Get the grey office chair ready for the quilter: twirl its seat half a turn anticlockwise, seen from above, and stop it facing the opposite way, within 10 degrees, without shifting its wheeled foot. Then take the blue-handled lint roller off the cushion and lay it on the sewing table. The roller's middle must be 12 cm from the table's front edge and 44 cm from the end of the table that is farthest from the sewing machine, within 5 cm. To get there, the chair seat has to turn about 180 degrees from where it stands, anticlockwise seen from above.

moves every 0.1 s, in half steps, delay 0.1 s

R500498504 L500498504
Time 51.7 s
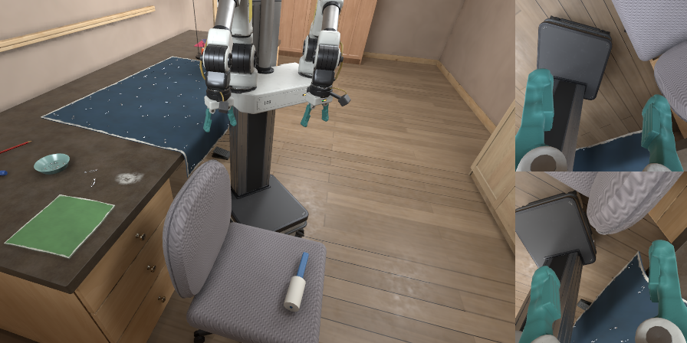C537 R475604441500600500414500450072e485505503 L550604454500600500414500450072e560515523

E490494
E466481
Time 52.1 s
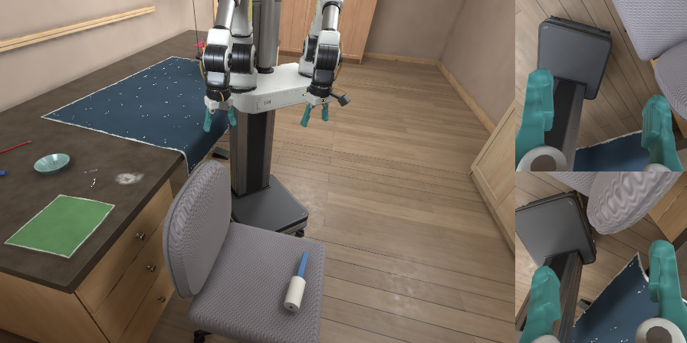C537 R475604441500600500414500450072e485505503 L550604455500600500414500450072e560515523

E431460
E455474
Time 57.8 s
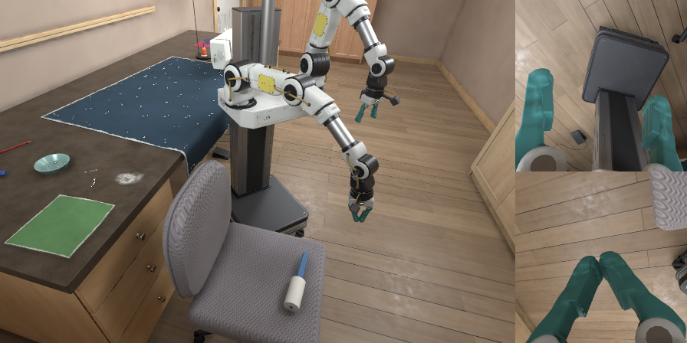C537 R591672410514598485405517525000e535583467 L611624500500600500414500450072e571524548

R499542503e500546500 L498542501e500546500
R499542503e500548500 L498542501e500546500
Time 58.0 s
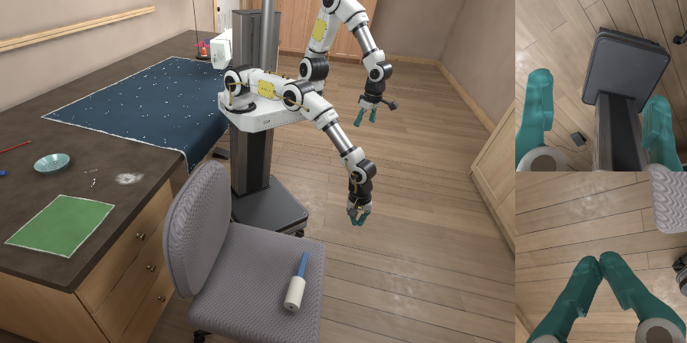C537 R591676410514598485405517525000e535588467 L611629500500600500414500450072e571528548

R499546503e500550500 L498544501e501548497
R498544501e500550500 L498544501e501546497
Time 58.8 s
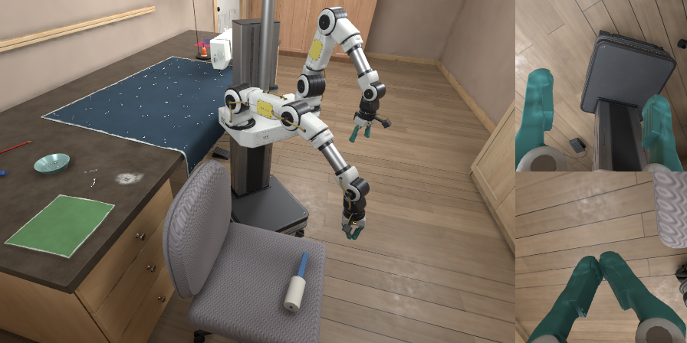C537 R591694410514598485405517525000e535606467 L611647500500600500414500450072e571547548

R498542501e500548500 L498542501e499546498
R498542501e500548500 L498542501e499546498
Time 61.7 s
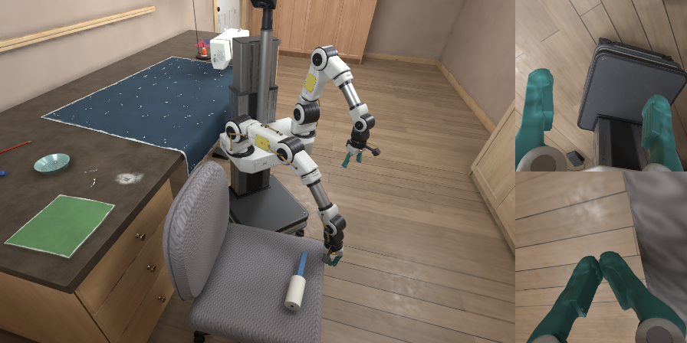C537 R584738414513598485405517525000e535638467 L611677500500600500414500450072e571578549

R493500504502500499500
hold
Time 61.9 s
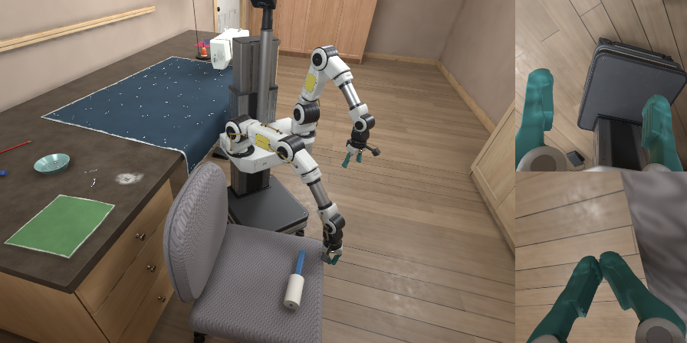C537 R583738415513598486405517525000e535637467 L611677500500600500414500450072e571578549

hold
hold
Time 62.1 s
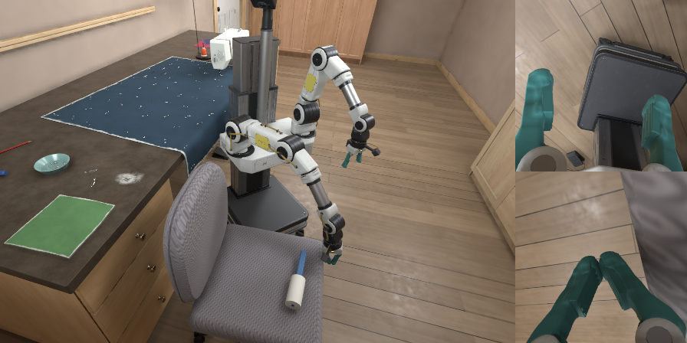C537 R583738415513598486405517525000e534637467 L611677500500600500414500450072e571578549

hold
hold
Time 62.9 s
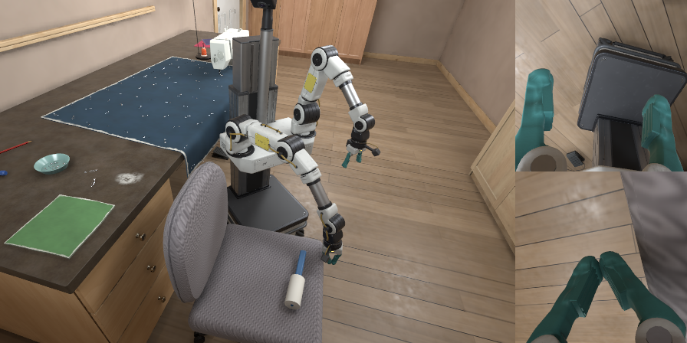C537 R583738415513598486405517525000e534637467 L610677500500600500414500450072e571578549

hold
hold
R493500504
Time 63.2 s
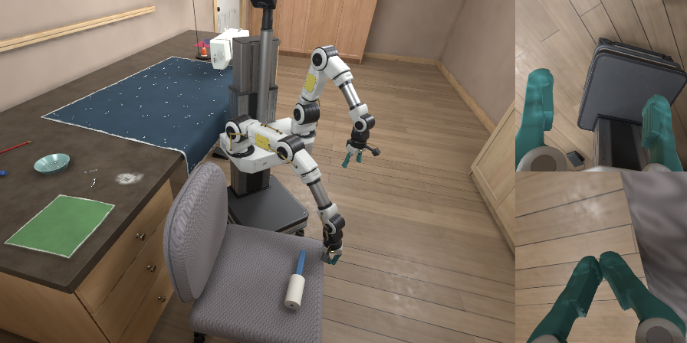C537 R583738415513598486405517525000e534637467 L610677500500600500414500450072e571578549

R491500511
R487500523
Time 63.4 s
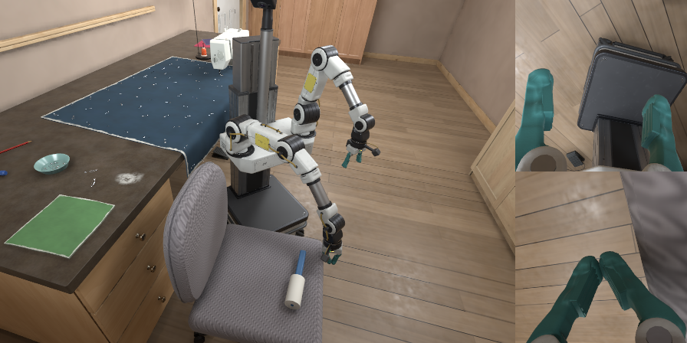C537 R583738416513598486405516525000e535636467 L611677500500600500414500450072e571578549

R482500536503500501500
R475500551
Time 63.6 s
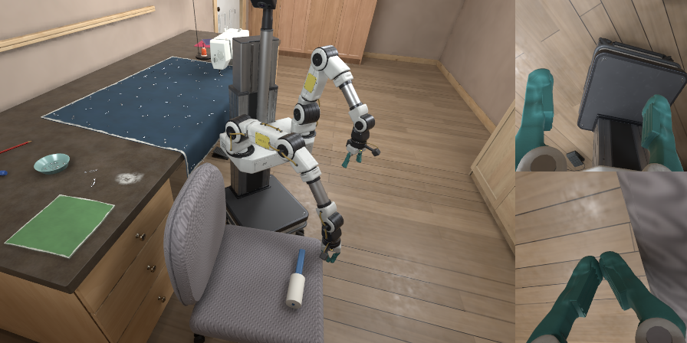C537 R582738419513598487405516525000e535634468 L611677500500600500414500450072e571578549

R468500562505500503500
R457500574506500504500
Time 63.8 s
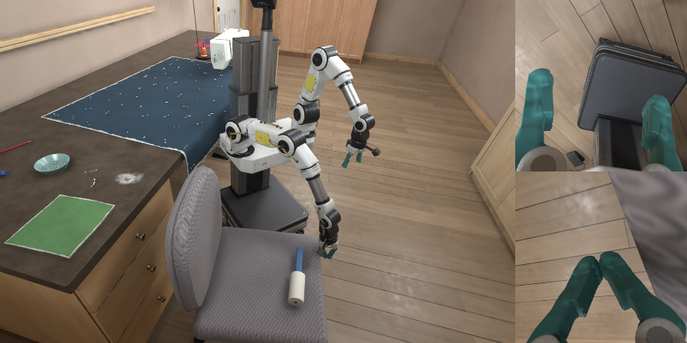C537 R579738425512598488404515525000e535629469 L610677500500600500414500450072e571578549

R449500581506500504500
R437500587506500506500
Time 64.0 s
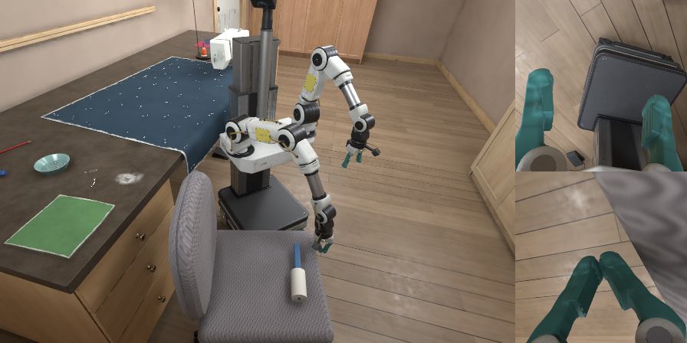C537 R574738433511599490404513526000e535624472 L610677500500600500414500450072e571578549

R425500589506500506500
R413500585509500508500
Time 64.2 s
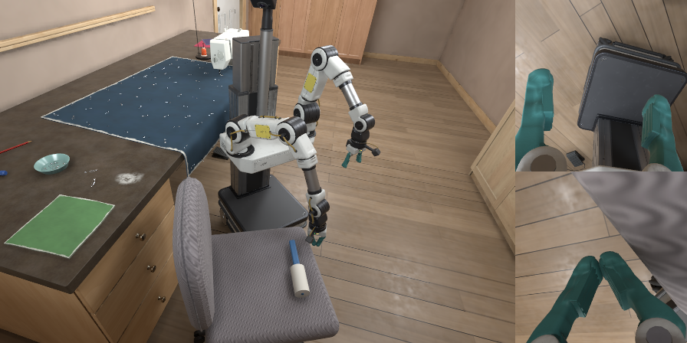C537 R567738441509599492404511526000e534619474 L611677500500600500414500450072e571578549

R408500578509500508500
R401500569507502508500
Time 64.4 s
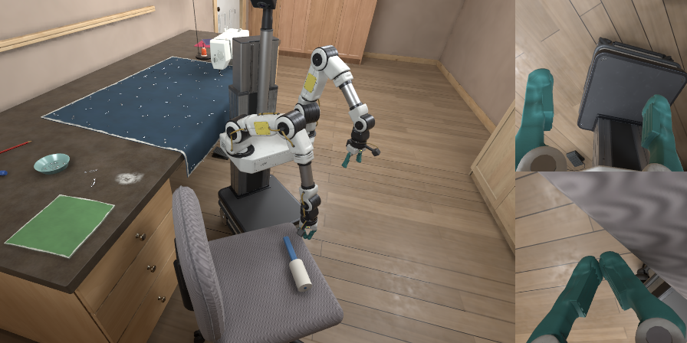C537 R559738449506600494404508526000e532615474 L610677500500600500414500450072e571578549

R397500563507502508500
R392500554507500508500
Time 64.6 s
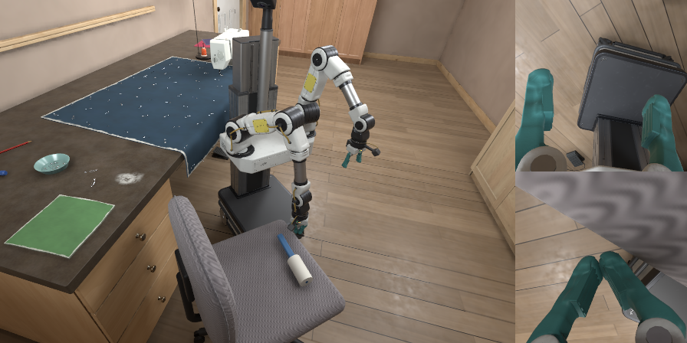C537 R549738456504600496404505527000e530611475 L611677500500600500414500450072e571578549

R388500544506500506500
R384500533506500504500
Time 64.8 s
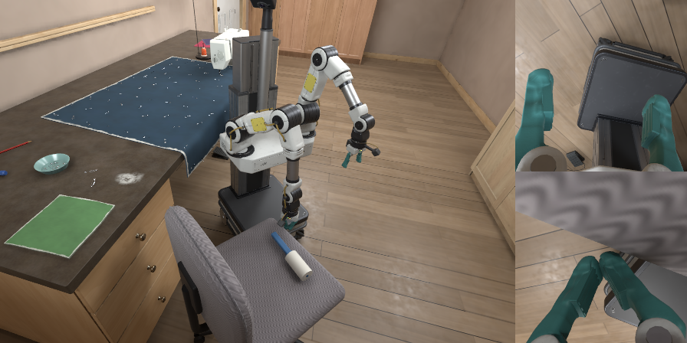C537 R538738460502600498404502527000e527609473 L610677500500600500414500450072e571578549

R383500523503502503500
R382498513503502503500
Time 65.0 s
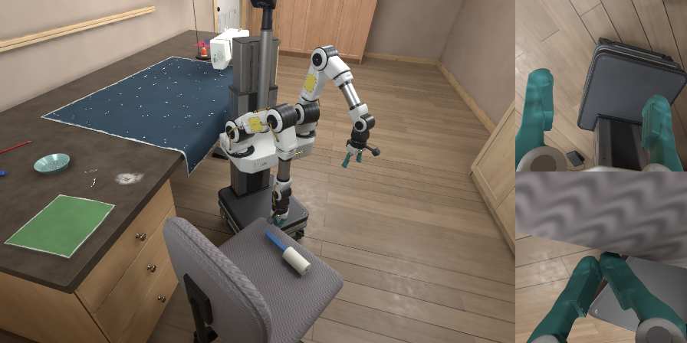C537 R527738463501600499404501527000e521608469 L610677500500600500414500450072e571578549

R380498503
R381500492
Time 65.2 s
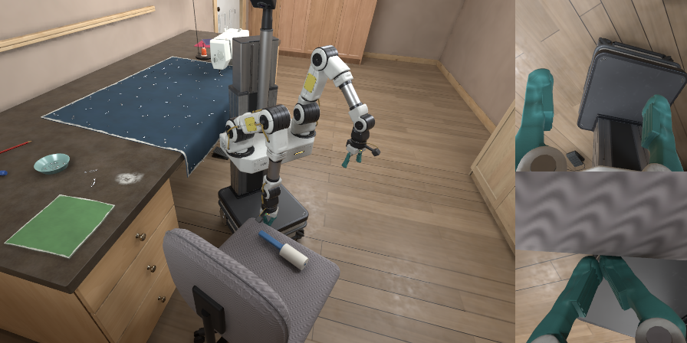C537 R515738463500600500404500527000e514608465 L610677500500600500414500450072e571578549

R382500481
R381500473
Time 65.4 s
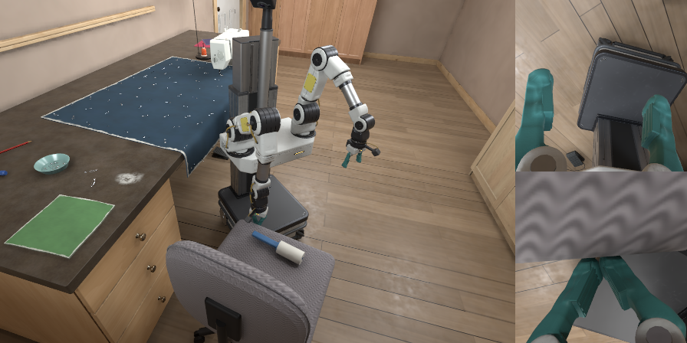C537 R503738462500600500404500528000e505608461 L610677500500600500414500450072e571578549

R385500467
R388500462500502500500
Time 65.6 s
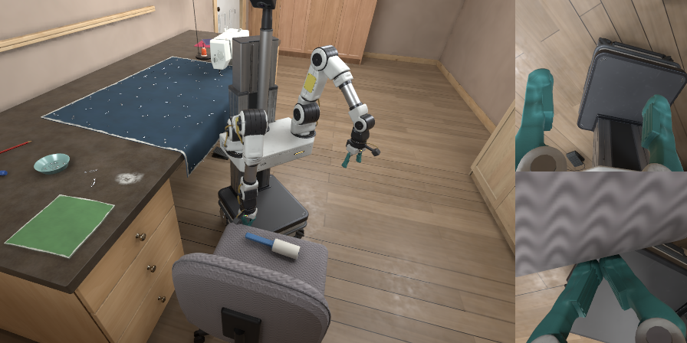C537 R492738459500600501404500527000e494608458 L610677500500600500414500450072e571578549

R392500454
R395498445
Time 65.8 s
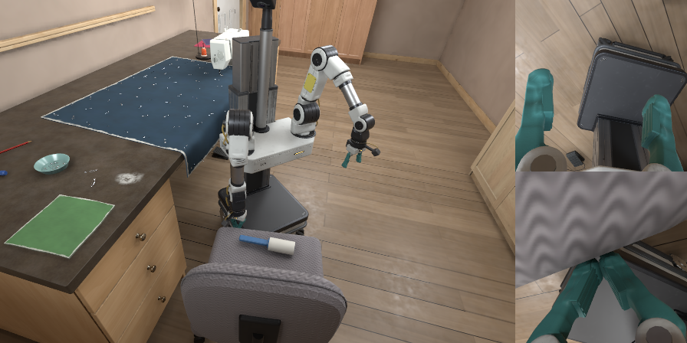C537 R482738455501600501404500528000e483608458 L610677500500600500414500450072e571578549

R398498435
R405498427496502501500
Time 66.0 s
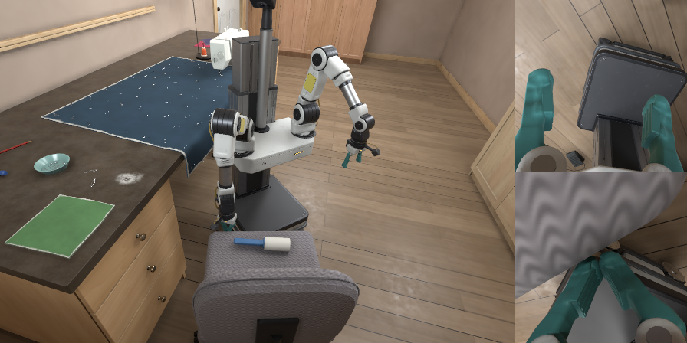C537 R472738449501600501404500528000e472609459 L610677500500600500414500450072e571578549

R413498418494502502500
R420498409491502505500e436522511
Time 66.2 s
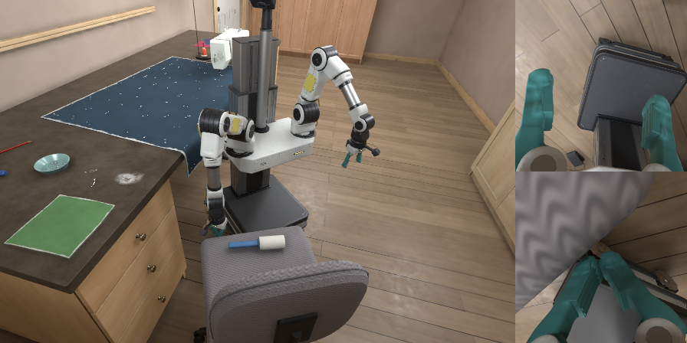C537 R463738441500600499404500529000e464610461 L610677500500600500414500450072e571578549

R429496404489502506500e449528507
R438496399487502504500e464532500
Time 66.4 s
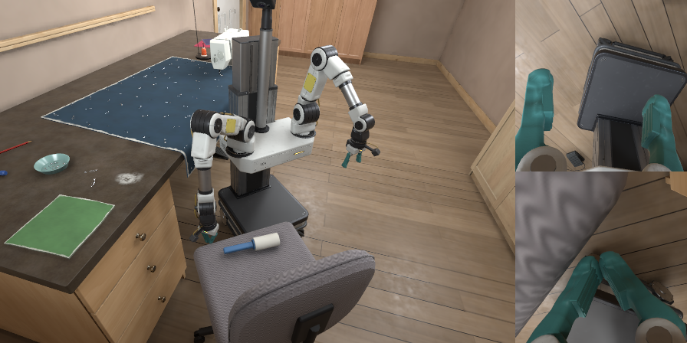C537 R455738432498600496404499529000e458613461 L610677500500600500414500450072e571578549

R447496393487500504500e475536494
R458498388485500505500
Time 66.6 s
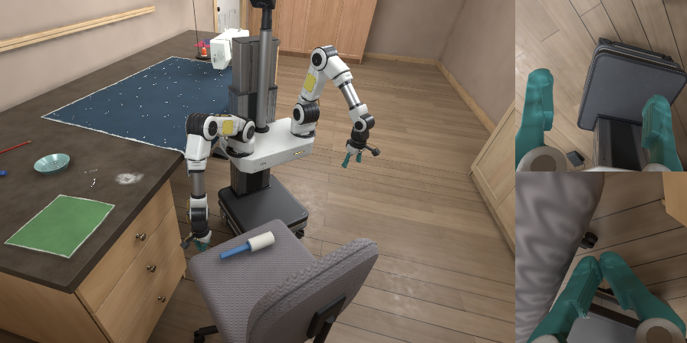C537 R449738421497600492404499529000e456617461 L610677500500600500414500450072e571578549

R466498387485500505500
R478496385485502505500
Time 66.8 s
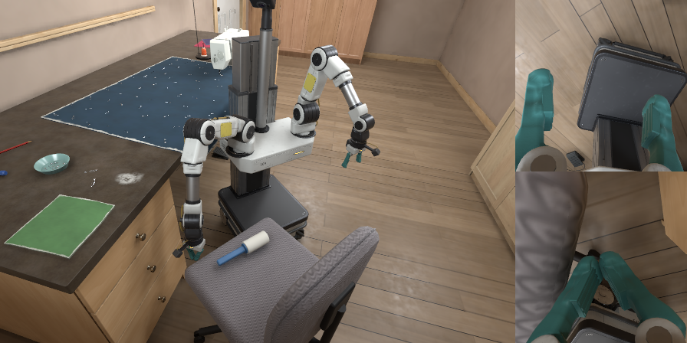C537 R446738410495599488404499529000e454621459 L610677500500600500414500450072e571578549

R486496384487502504500
R497496387486500503500
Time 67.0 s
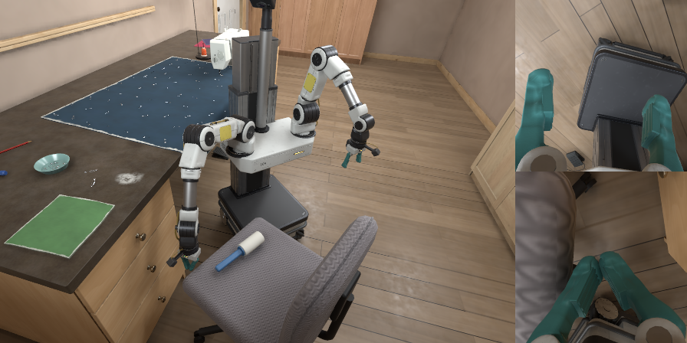C537 R443738399494598484405499530000e455627457 L610677500500600500414500450072e571578549

R504498395486500503500
R511496408488500502500
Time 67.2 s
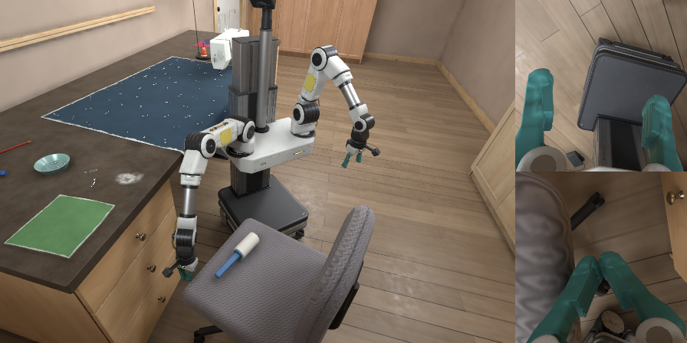C537 R443738388493598480405500530000e456633455 L610677500500600500414500450072e571578549

R516496423490500501500
R516498442
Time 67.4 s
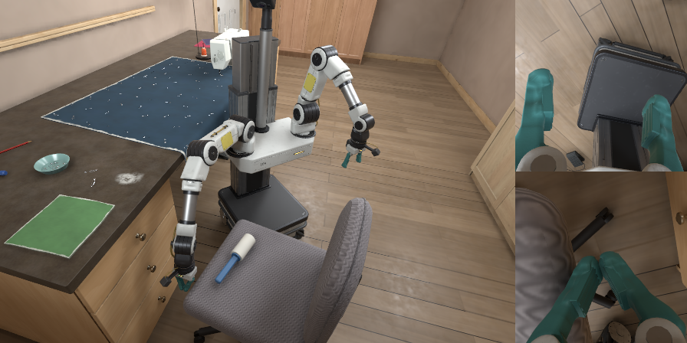C537 R444738380493597477405500530000e458639453 L610677500500600500414500450072e571578549

R514498455496500499500
R512498468
